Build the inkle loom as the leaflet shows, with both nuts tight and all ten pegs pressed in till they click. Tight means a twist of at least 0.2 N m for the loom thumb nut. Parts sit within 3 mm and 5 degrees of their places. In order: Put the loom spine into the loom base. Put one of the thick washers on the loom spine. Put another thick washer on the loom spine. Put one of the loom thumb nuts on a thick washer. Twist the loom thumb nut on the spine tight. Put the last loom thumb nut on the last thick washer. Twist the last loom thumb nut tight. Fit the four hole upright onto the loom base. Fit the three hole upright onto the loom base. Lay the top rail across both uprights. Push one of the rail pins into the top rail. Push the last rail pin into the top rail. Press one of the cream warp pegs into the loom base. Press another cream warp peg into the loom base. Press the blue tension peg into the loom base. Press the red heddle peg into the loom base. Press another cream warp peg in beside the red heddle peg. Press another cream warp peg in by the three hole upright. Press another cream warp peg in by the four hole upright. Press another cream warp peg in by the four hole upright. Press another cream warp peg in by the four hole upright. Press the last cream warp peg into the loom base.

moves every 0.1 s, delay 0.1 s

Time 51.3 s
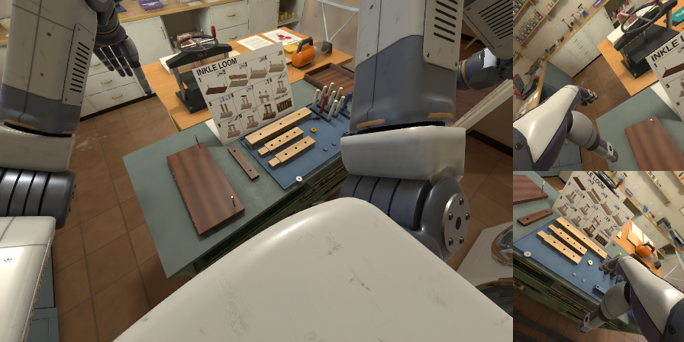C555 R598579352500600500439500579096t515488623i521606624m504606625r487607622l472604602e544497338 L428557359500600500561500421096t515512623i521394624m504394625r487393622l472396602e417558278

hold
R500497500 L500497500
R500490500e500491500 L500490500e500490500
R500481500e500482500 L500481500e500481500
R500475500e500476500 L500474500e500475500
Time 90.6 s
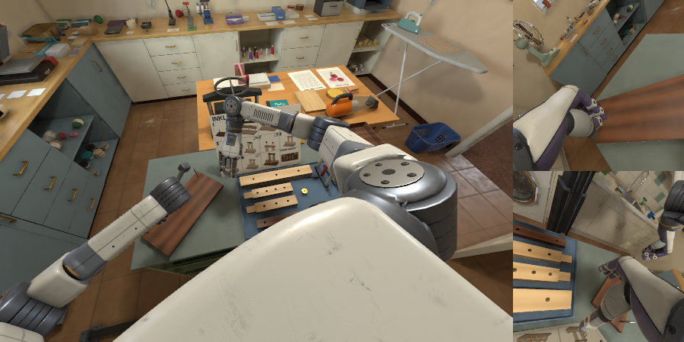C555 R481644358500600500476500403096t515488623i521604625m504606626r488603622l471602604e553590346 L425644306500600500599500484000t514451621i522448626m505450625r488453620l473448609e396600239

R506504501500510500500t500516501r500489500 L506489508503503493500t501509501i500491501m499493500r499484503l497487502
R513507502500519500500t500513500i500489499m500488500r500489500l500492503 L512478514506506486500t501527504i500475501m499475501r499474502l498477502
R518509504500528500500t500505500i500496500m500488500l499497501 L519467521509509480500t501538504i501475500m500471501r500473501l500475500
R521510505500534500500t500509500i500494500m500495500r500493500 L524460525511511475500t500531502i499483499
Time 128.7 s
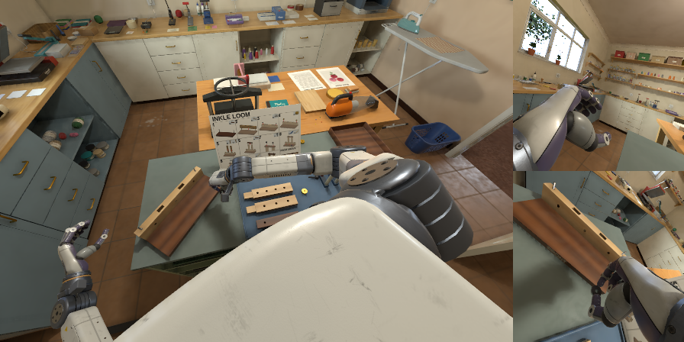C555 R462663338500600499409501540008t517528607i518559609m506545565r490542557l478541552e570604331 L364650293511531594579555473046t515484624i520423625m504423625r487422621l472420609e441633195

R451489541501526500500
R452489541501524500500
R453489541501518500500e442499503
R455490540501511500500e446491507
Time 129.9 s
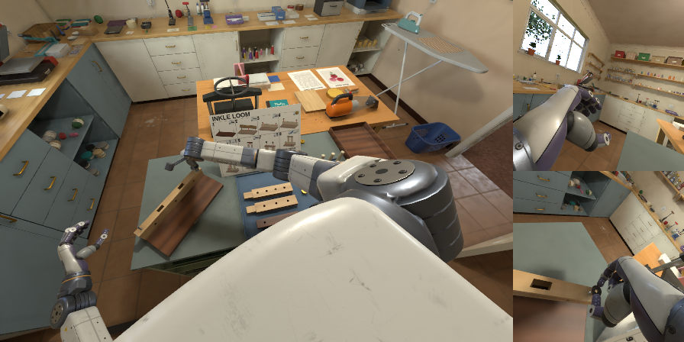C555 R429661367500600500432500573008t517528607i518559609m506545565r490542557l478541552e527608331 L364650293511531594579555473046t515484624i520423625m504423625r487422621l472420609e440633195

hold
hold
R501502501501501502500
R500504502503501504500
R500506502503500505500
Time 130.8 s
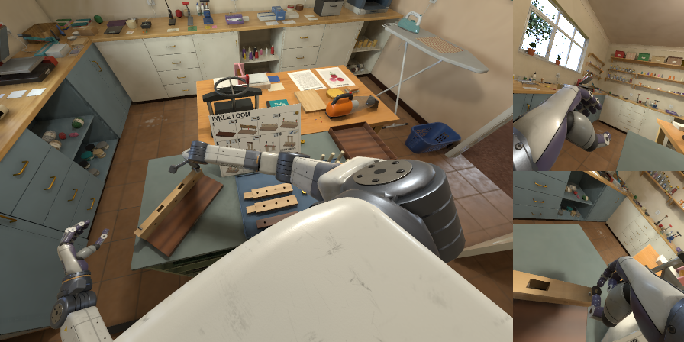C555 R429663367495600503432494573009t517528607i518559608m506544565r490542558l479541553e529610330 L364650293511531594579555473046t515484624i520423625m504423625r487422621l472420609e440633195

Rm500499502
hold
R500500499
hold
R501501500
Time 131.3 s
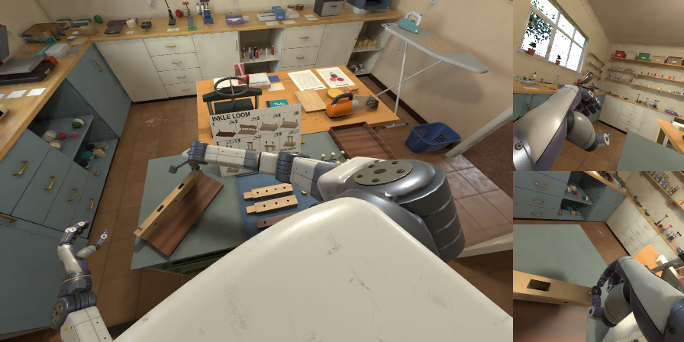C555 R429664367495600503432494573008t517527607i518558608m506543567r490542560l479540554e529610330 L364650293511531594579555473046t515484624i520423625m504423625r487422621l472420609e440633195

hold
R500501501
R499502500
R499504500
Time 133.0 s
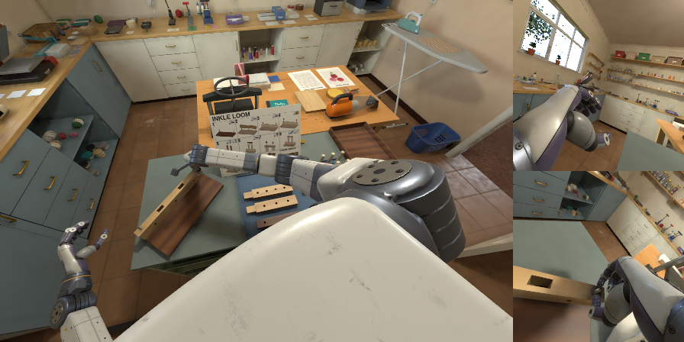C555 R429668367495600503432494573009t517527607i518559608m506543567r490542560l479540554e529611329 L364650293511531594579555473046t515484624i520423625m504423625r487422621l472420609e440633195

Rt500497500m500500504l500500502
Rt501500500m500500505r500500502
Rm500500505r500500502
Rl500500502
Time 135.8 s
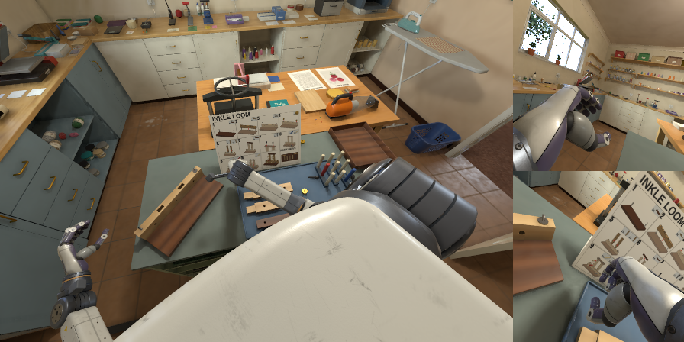C555 R481666354496600503483496598018t517523607i517570608m506543574r490540566l479539560e558631291 L364650293511531594579555473046t515484624i520423625m504423625r487422621l472420609e440633195

R566510485499521499500e537494466
R566510486499521499500e537491466
R566509486499520499500e534489466
R565508486499521499500e529488464
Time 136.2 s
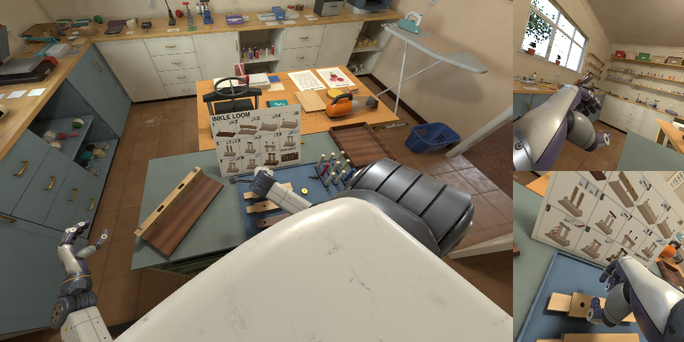C555 R507670349497600503511497599018t517523607i517570608m506543574r490540566l479539560e573629277 L364650293511531594579555473046t515484624i520423625m504423625r487422621l472420609e440633195

R563506484499521500500e526487464
R563504483500521500500e524485464
R565503483500520499500e523483464
R564501484499520499500e520482467
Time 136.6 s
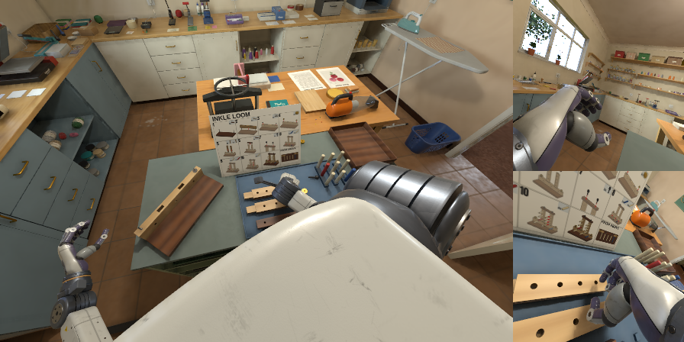C555 R533672342498600503539498592018t517523607i517570608m506543574r490540566l479539560e585623263 L364650293511531594579555473046t515484624i520423625m504423625r487422621l472420609e441633195

R565500483499521499500e517481468
R564497484499520499500e515480469
R566496484499520499500e514479471
R567497486499520500500e512480474
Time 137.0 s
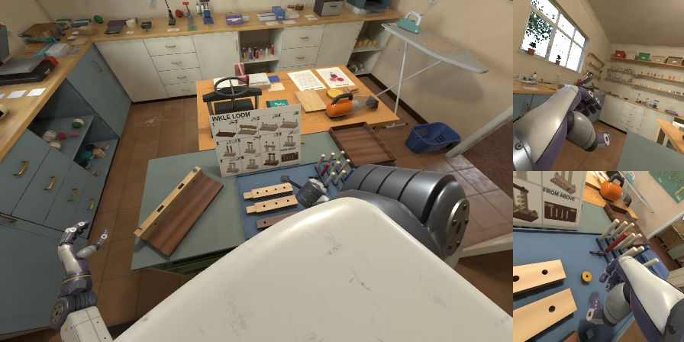C555 R556671337499600502560499580018t517523607i517570608m506543574r490540566l479539560e593616249 L364650293511531594579555473046t515484624i520423625m504423625r487422621l472420609e440633195

R566499486499520500500e509482477
R565501487500520499500e507485481
R565502487500520499500e505487484
R564503486499520499500e504489487
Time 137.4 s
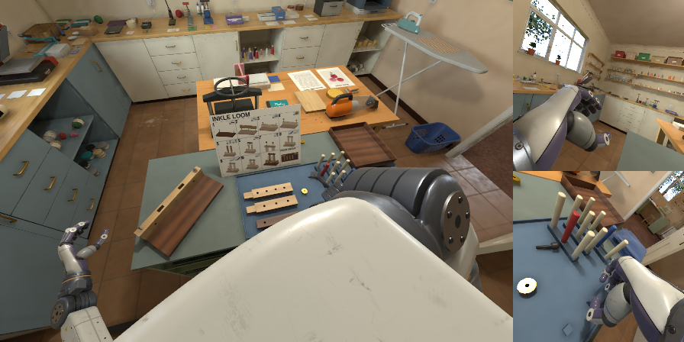C555 R586671331499600502582500557018t517523607i517570608m506543574r490540566l479539560e597608240 L364650293511531594579555473046t515484624i520423625m504423625r487422621l472420609e440633195

R564504486499519499500e503491491
R563507488499519500500e503494496
R559509490499518500500e503498501
R547509493500514499500e503500504
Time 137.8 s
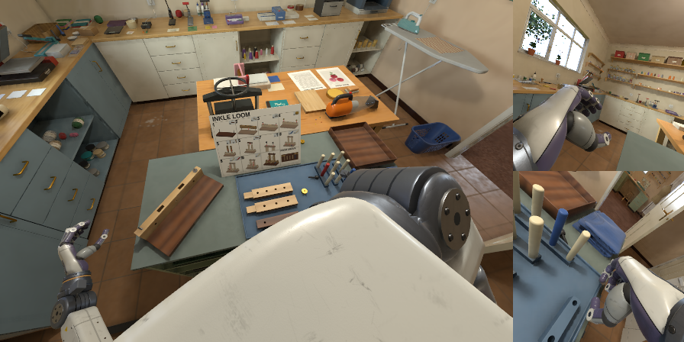C555 R612673326499600500594501533018t517523607i517570608m506543574r490540566l479539560e599604236 L364650293511531594579555473046t515484624i520423625m504423625r487422621l472420609e441633195

R532507496500510499500
R517503498
hold
R500500499
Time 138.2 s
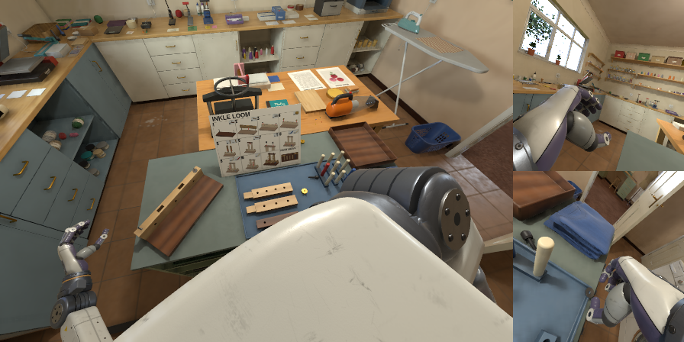C555 R623675324499600500598500522018t517523607i517570608m506543574r490540566l479539560e599604237 L364650293511531594579555473046t515484624i520423625m504423625r487422621l472420609e440633195

hold
hold
hold
R500504500t499502499i500498499
R501508500t500504499i501496499m500500498r500500498l500500498
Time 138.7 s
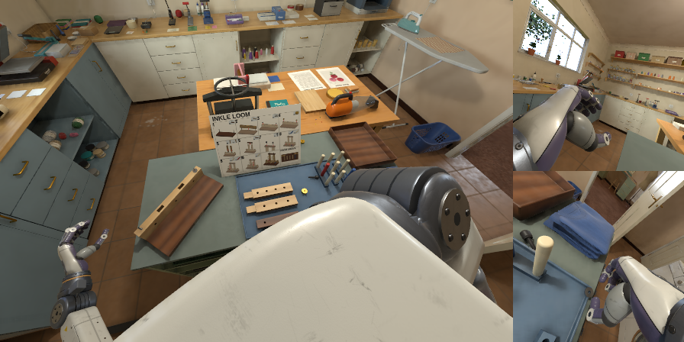C555 R623675324500600500598500522018t517523607i517570608m506543574r490540566l479539560e599604237 L364650293511531594579555473046t515484624i520423625m504423625r487422621l472420609e440633195

R502513500t500502499i500498499m500501500r499500500l500499500
R502516501t500501500i500501500m500500501
R501517501i500502500r500500501l500500501
R500514501
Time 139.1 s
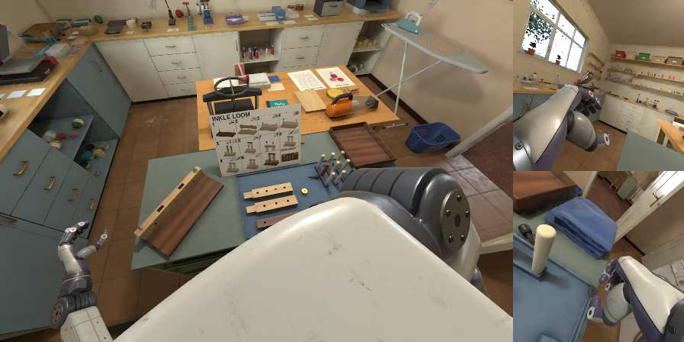C555 R624681324500600500598500522015t517526606i517568607m506544574r490540566l479539560e598606238 L364650293511531594579555473046t515484624i520423625m504423625r487422621l472420609e441633195

R500510500
R500508499
R499505499
R499503500
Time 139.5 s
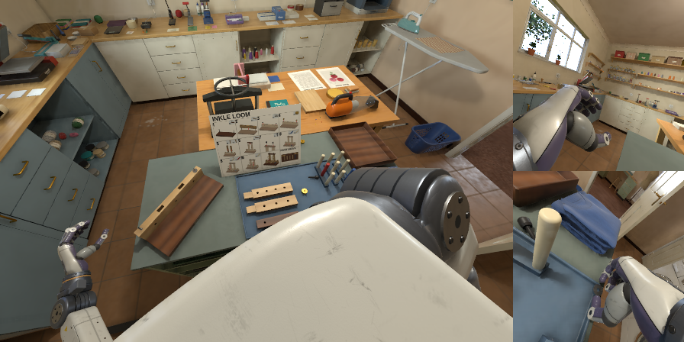C555 R624685324500600500598500522015t517526606i517569607m506543575r490540566l479539560e597608239 L364650293511531594579555473046t515484624i520423625m504423625r487422621l472420609e441633195

hold
hold
R500501500500500498500t501499501
R499500500501500496500t501498501
hold
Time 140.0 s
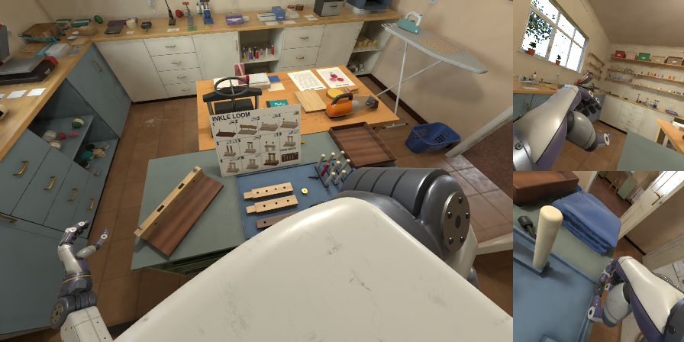C555 R624685324500600500598500522014t517526606i517569607m506543575r490540566l479539560e597608240 L364650293511531594579555473046t515484624i520423625m504423625r487422621l472420609e441633195

R499500500
hold
Rt501498501
hold
Rt500504501i500495501
Ri500495500
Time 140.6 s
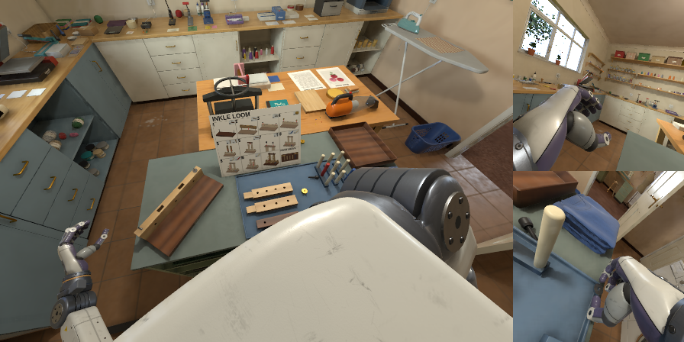C555 R623685324503600501597497522015t517525606i517569607m506543575r490540566l479539560e596609239 L364650293511531594579555473046t515484624i520423625m504423625r487422621l472420609e441633195

Rt500504500i500495500
Rt500503500i501495500
Ri500495500
Rt500498500i501495500
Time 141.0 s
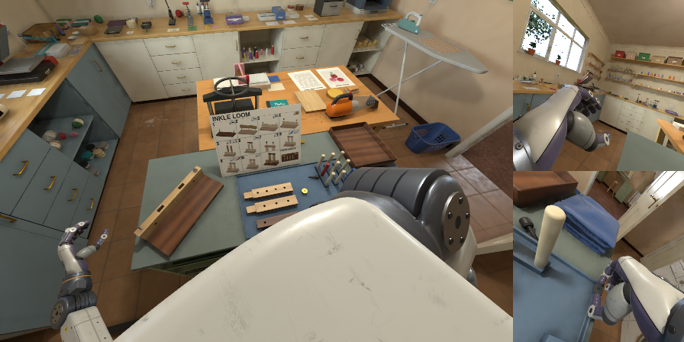C555 R623685324503600501597497522009t517529606i518563608m506543575r490540566l479539560e596609239 L364650293511531594579555473046t515484624i520423625m504423625r487422621l472420609e441633195

Rt500499499i500499499
Rt500502499i500497498m500500497r500500498l500500498
Ri500498498r500500497
Rt501504499i501497499m500500497l501500497
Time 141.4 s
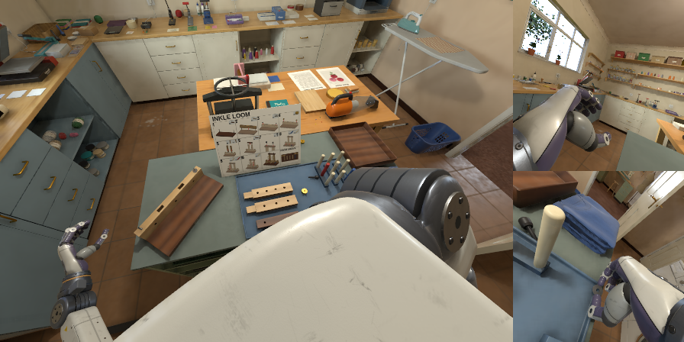C555 R623685324503600501597497522009t517528606i518561608m506543575r490540566l479539560e596609239 L364650293511531594579555473046t515484624i520423625m504423625r487422621l472420609e440633195

Rm500500497r500500497
Rm500500497r500500497l501501498
Rm500500497l500500498
Ri500495498m500500497r500500497l500500498
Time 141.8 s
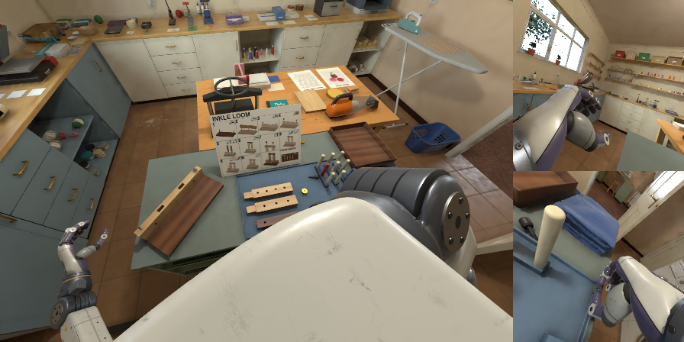C555 R623684324503600501597496522007t518530606i518562608m506543570r490540562l479539556e596609239 L364650293511531594579555473046t515484624i520423625m504423625r487422621l472420609e441633195

hold
Rm500500497r500501498l500501498
hold
hold
R501500500m500501499r499501499l500501499
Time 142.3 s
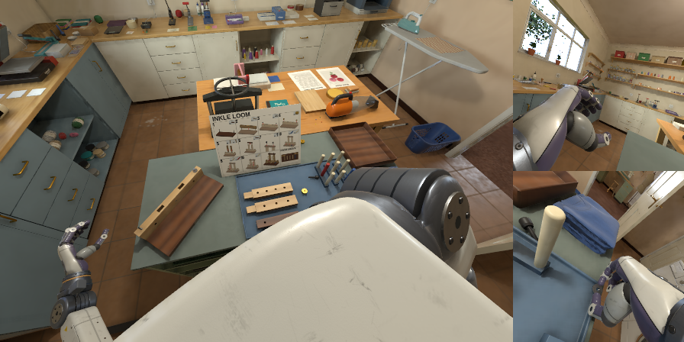C555 R623684324503600501597496522007t518530607i518562608m507543566r491541559l479540553e596609239 L364650293511531594579555473046t515484624i520423625m504423625r487422621l472420609e441633195

R501499500
R500496500
R499493501e504496500
R498490502
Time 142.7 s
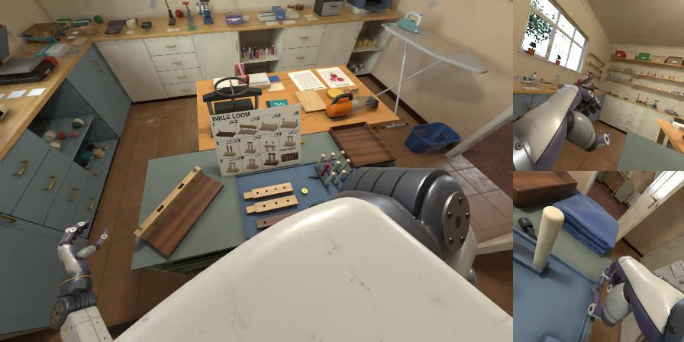C555 R623684324503600501597496522007t518531607i518562608m506544565r490541558l478541552e596608239 L364650293511531594579555473046t515484624i520423625m504423625r487422621l472420609e440633195

R496488504
R491483508
R484478511499498502500
R470476511497494507500
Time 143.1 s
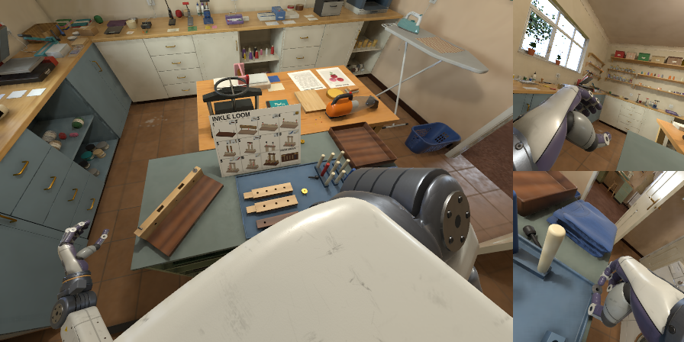C555 R622679325503600501597496522007t518531607i518562608m506544565r490541558l478541552e597607239 L364650293511531594579555473046t515484624i520423625m504423625r487422621l472420609e440633195

R456477508496489511500e510492503
R444482506495485514500e511492504
R438487504494483517500t499503498i501495498r500501499
R436491506493482518500
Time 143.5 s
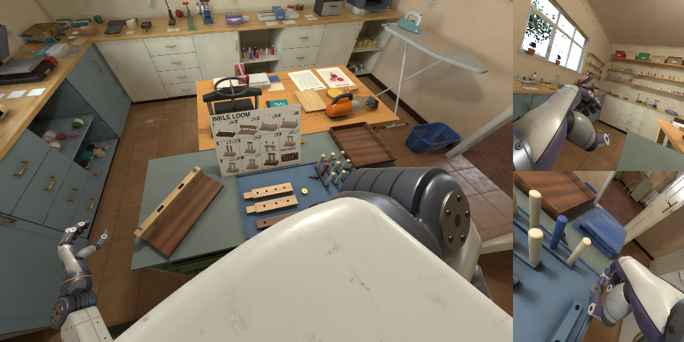C555 R605670329491600496593510534007t518531606i518561608m506544565r490541558l478541552e600605240 L364650293511531594579555473046t515484624i520423625m504423625r487422621l472420609e440633195

R435494507493482518500
R433497508495481517500e502507520
R432500506497480515500e500508521
R431501504498479514500
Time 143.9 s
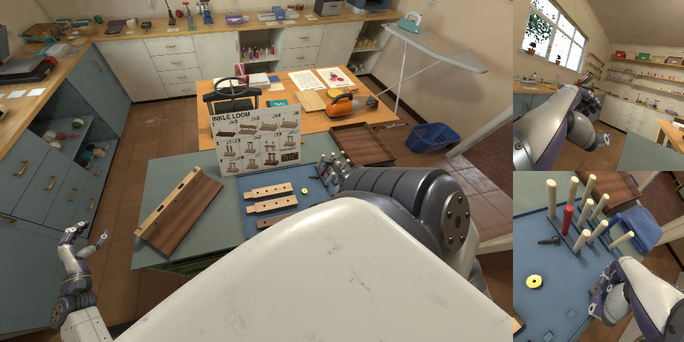C555 R579667330471594483577534554007t518531606i518561608m506544565r490542557l478541552e601607246 L364650293511531594579555473046t515484624i520423625m504423625r487422621l472420609e441633195

R432501502499478514500
R432500501499478514500
R433500499500478513500
R433499497500478512500
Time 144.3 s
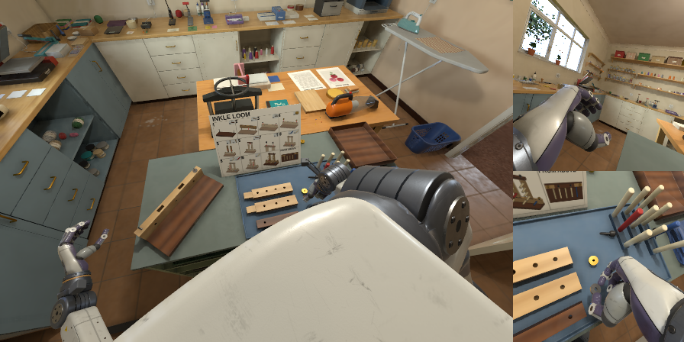C555 R551667331461587470551547572007t518531606i518561608m506544565r490542557l478541552e600611255 L364650293511531594579555473046t515484624i520423625m504423625r487422621l472420609e441633195

R434498495501478511500
R433497492503478510500
R432496490505477509500e483515524
R432496489505477508500e480515526
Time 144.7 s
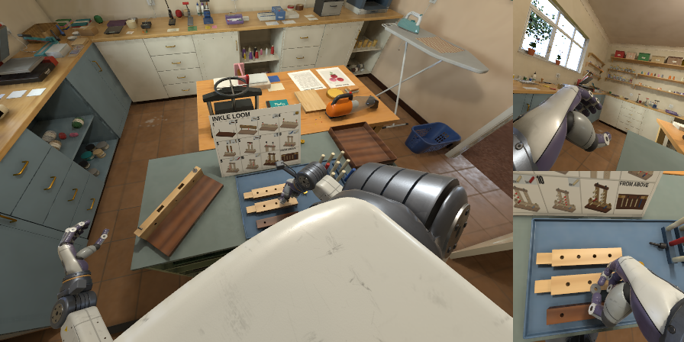C555 R524666328460582459519551584006t518531606i518561608m506544565r490542557l478541552e594617264 L364650293511531594579555473046t515484624i520423625m504423625r487422621l472420609e440633195

R433496489506477508500
R434496488506478507500
R433495486506478507500
R434494486507478506500
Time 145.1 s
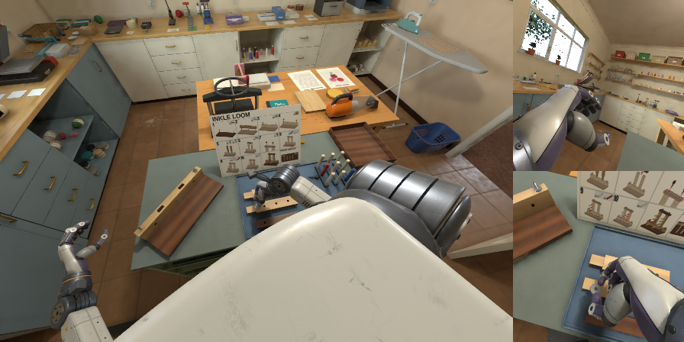C555 R500665323464581454490546588006t518531606i518561608m506544565r490542557l478541552e585624274 L364651293511531594579555473046t515484624i520423625m504423625r487422621l472420609e441633195

R434494486508478505500
R435493486510478503500
R434493485511479503500
R434494485511479503500
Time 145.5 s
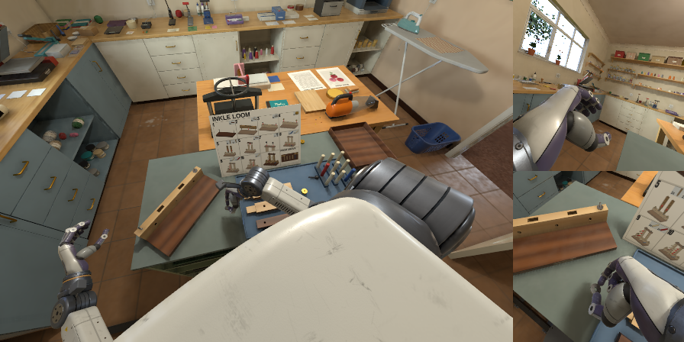C555 R474663317473584452460535584006t518531606i518561608m506544565r490542557l478541552e568630284 L364650293511531594579555473046t515484624i520423625m504423625r487422621l472420609e440633195

R433494484511479503500
R433494484512479502500e449498530
R433494484513479501500e449491541
R434494485514480500500e447482549
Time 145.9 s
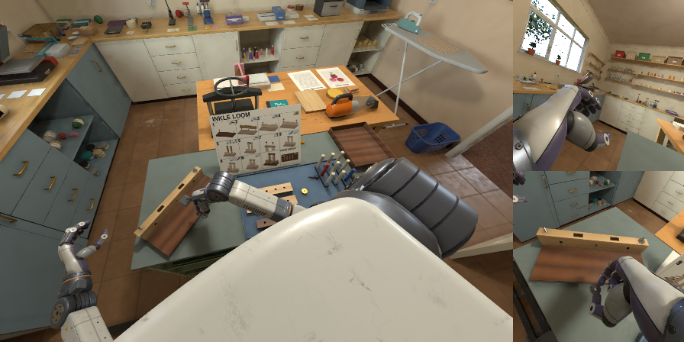C555 R448661311484590459435521573006t518531606i518561608m506544565r490542557l478541552e547632293 L364650293511531594579555473046t515484624i520423625m504423625r487422621l472420609e441633195

R434494484515481499500e442479538
R436494485516482499500e438479519
R435492483516482499500e436479504
R434492482516482499500e435474502
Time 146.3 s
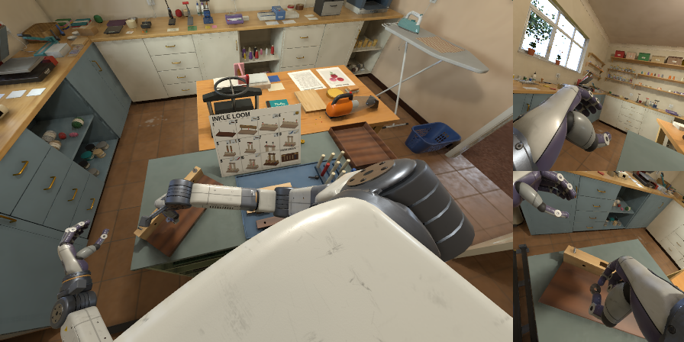C555 R419658304495597478415508552006t518531606i518561608m506544565r490542557l478541552e524624307 L364650293511531594579555473046t515484624i520423625m504423625r487422621l472420609e441633195

R438495483515483499500e438465508
R454503489511487499500e454467510
R472511495507493500500e472476508
R489515498e488489504
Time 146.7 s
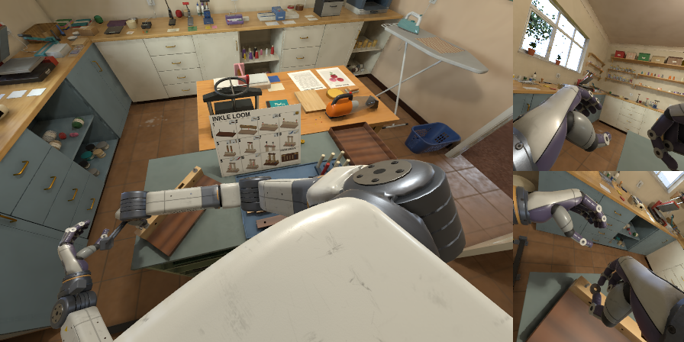C555 R395657299500600498405501532006t518531606i518561608m506544565r490542557l478541552e500612310 L364650293511531594579555473046t515484624i520423625m504423625r487422621l472420609e441633195

R497512499500499501500e496495503
Rt498502499e500498502
R500503500t499501499i501496498m500500501r500500501l500499501
R500501500m500500502r500499502
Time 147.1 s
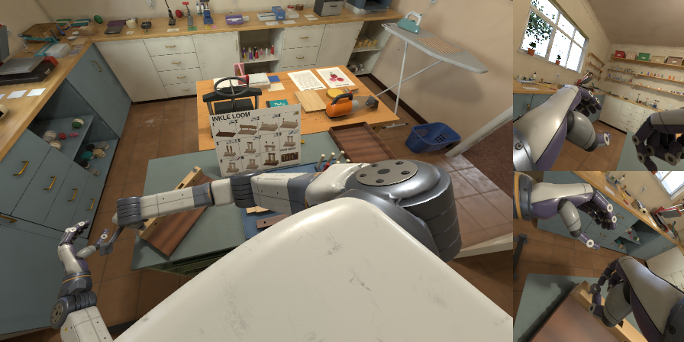C555 R392661299500600500404500529006t518531606i518561608m506544565r490542557l478541552e496608311 L364650293511531594579555473046t515484624i520423625m504423625r487422621l472420609e440633195

Rl501499502
Rm500500502r500500502
R500500501499501501500
R500500501496501502500e503499506
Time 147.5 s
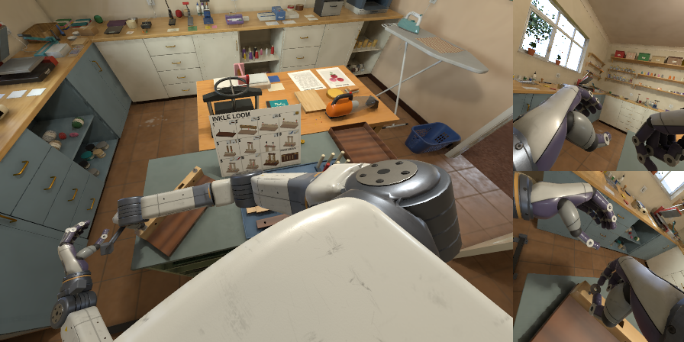C555 R392662299500600500404500529007t517531607i518561608m506544567r490541559l479540554e497608311 L364650293511531594579555473046t515484624i520423625m504423625r487422621l472420609e441633195

R500500502492500505500e507497512
R500500504489499507500
R501500505488500507500
R501500503489500506500
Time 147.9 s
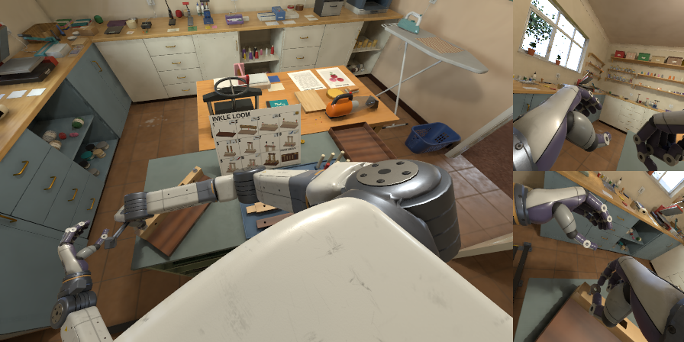C555 R392662299494599491405497530007t517531607i518561608m506544567r490542560l479540554e499608314 L364650293511531594579555473046t515484624i520423625m504423625r487422621l472420609e441633195

R500500501493500504500
hold
hold
hold
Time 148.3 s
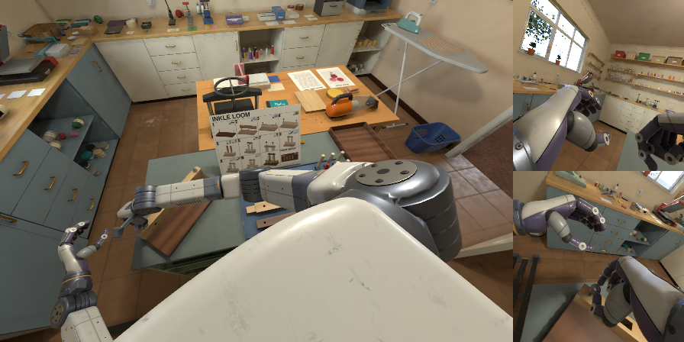C555 R391662299489597480405495530007t517531607i518561608m506544567r490542560l479540554e502609315 L364650293511531594579555473046t515484624i520423625m504423625r487422621l472420609e440633195

R501501500
R501504500
R500506500
R500506499500500499500
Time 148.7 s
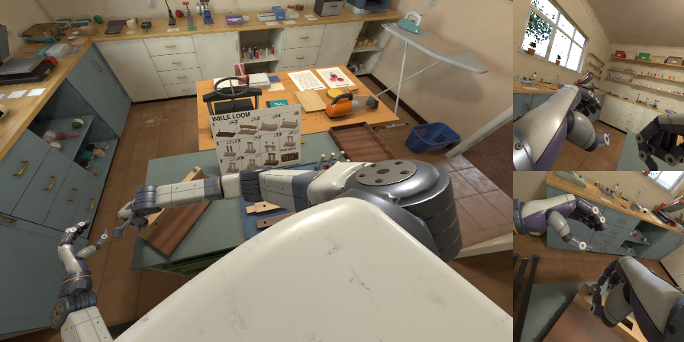C555 R392662299489597480405495530007t517531607i518561608m506544567r490542560l479540554e502610315 L364650293511531594579555473046t515484624i520423625m504423625r487422621l472420609e441633195

R500504499
R500503500
hold
R500501499
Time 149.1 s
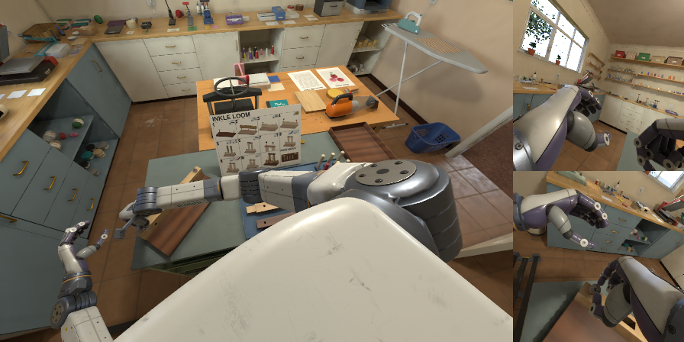C555 R392664299490598480405496530007t517531607i518561608m506544567r490542560l479540554e502610315 L364650293511531594579555473046t515484624i520423625m504423625r487422621l472420609e441633195

hold
R500501500
hold
R500501501
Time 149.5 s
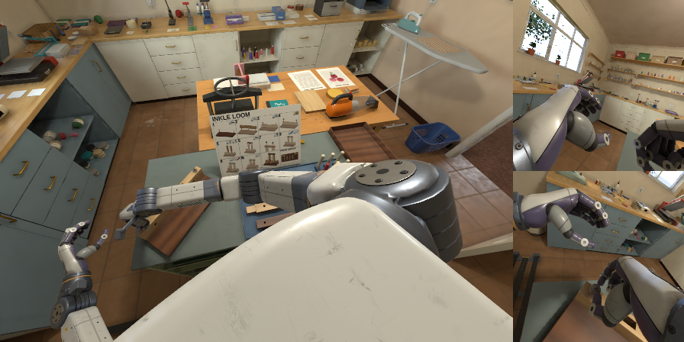C555 R392665299490597480405496530007t517531607i518561608m506544567r490542560l479540554e502610314 L364650293511531594579555473046t515484624i520423625m504423625r487422621l472420609e440633195

hold
R499501500
hold
R500502500
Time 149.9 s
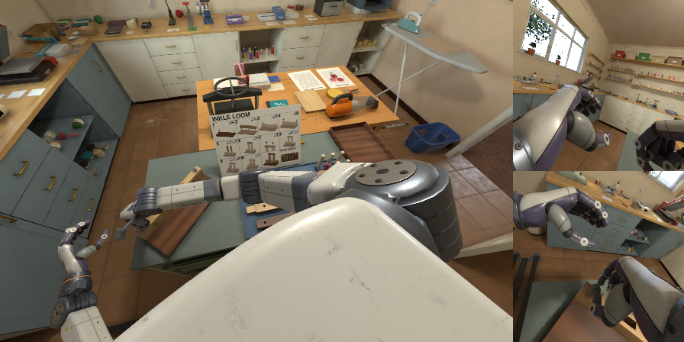C555 R392665299490597480405496530007t517531607i518561608m506544567r490542560l479540554e502610314 L364650293511531594579555473046t515484624i520423625m504423625r487422621l472420609e441633195

R500500500
hold
hold
hold
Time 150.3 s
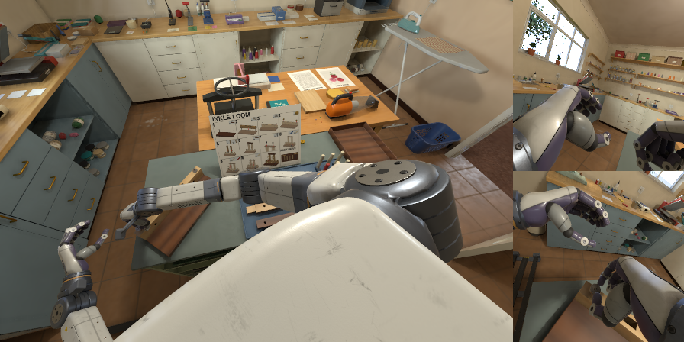C555 R392665299490598480405496530007t517531607i518561608m506544567r490542560l479540554e502610314 L364650293511531594579555473046t515484624i520423625m504423625r487422621l472420609e441633195

hold
hold
R500499500
R500496500499500500500
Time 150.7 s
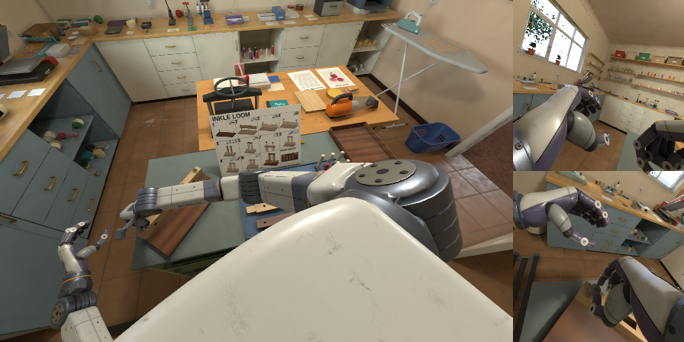C555 R392665299490597480405496530007t517531607i518561608m506544567r490542560l479540554e502610314 L364650293511531594579555473046t515484624i520423625m504423625r487422621l472420609e440633195

R500495500498500500500
hold
R500500501
R500502501
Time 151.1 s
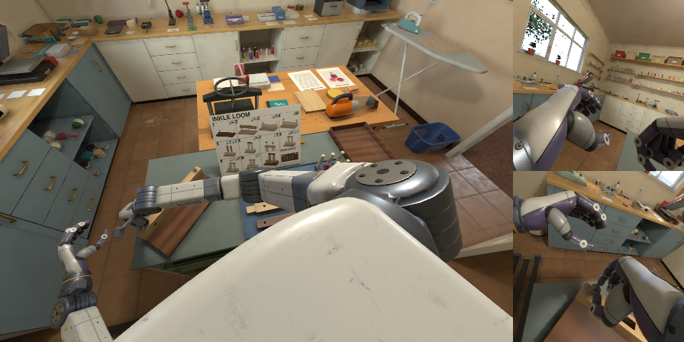C555 R392663299490597479405496530007t517531607i518561608m506544567r490542560l479540554e502610315 L364650293511531594579555473046t515484624i520423625m504423625r487422621l472420609e441633195

hold
hold
hold
R501501500
R500501500
